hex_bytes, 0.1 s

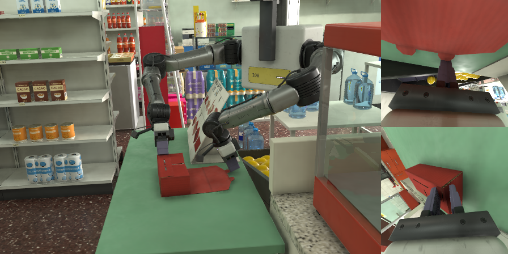R -119 483 1250, 9 72 -69, -11 70 71, 23. L 135 527 1213, 37 93 6, -15 0 99, 0. Base. Camera 1412, -1 29 96, 100 4 0

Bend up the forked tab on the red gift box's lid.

807800801800800800C6C8188037F0800800800FE7800800800
